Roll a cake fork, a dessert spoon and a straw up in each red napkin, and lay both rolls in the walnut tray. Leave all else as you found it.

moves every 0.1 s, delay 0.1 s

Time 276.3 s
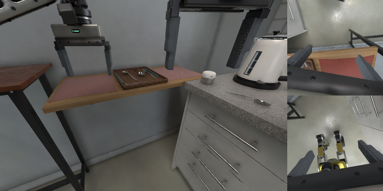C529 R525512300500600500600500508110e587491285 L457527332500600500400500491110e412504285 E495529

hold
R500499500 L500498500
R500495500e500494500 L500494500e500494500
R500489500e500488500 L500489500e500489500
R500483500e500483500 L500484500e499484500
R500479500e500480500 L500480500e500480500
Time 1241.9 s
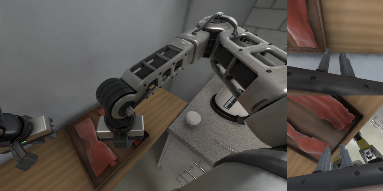C545 R482591284493600500599507513024e542523328 L415593292480594528417499445023e374533230 E478545

R496503496502483501500 L505500522499490500500e509501529
R496503495502483501500 L507501521499490500500e510503528
R496504495501483502500 L509501519500491501500e511503527
R494505496502484502500 L509501518500492502500
R493507498502484503500 L510502517499495502500
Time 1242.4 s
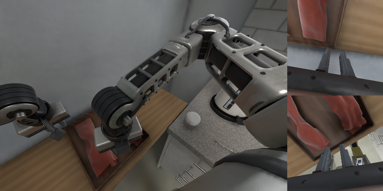C545 R480594282491600501589508545024e538524327 L419594303474594523428497430023e380535245 E478545

R492509499502484504500 L512503516499498501500
R492511499502485503500 L513505516499500501500
R492511498501487503500 L514506518498500501500
R494509499501490502500 L515508520498500501500
R496506499501493502500 L516509520499500502500
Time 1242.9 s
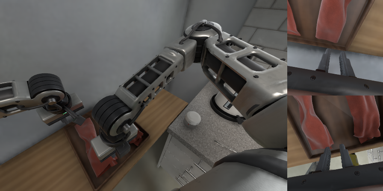C545 R476599281485599501573511567024e536527327 L426596313471594519431493428023e388536258 E478545

L515508519
L514507517499500501500
R500500500500500500500 L512505513
L509504508
L505502503
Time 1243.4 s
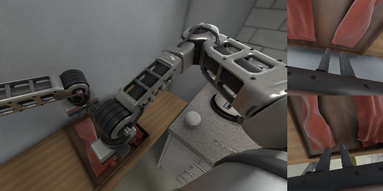C545 R475600281484599501570511571024e536527327 L433600322469594517431490428023e396538266 E478545

L501500501
hold
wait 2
R500501500 L500501500
R500503501 L501503500
R500506501 L501505499500501500500
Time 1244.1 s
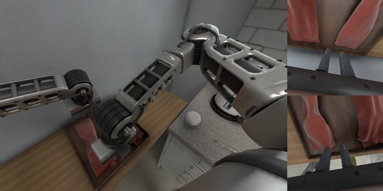C545 R475601281484599501570511571024e536528327 L434601322469594517431490428023e396539267 E478545

R501508500501500499500 L501506498
R500509499 L500507498
R500509499501500499500 L500508499
R500509500 L500509499
R500509500 L500509500
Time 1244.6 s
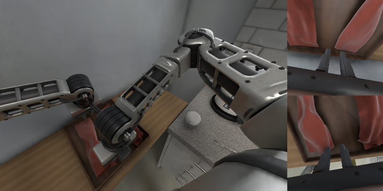C545 R475605281485599502570509571024e534530327 L434605322469594517430490429023e397540267 E478545

R500509500 L500508500
R500507501 L500507501
R500506500 L500506501
R500505500 L500504500
L500502500
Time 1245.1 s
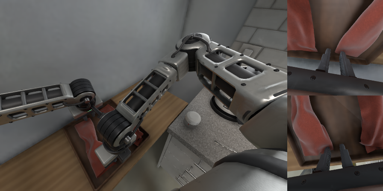C545 R475609281485599502570509571024e533533327 L434608322469594517430490429023e397542267 E478545

L500501500
hold
hold
hold
R500501500 L500501500
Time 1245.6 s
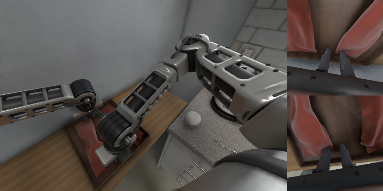C545 R475609281485599502570509571024e533533327 L434609322469594517430490429023e397542267 E478545

R500502500 L499502500
R500503500 L499503500
L499503501
R500502500 L499502501
R500502500 L499502501
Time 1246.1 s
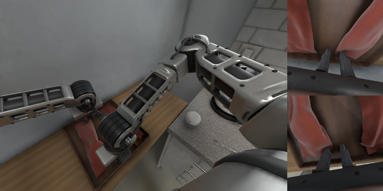C545 R475610281485599502570509571024e533534327 L434610322469594517430490429023e397543267 E478545

R500502500
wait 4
L499502500
R499502499500500500497 L499503500500500500497
L498503500
R498502498499500500495 L498502499500500500496
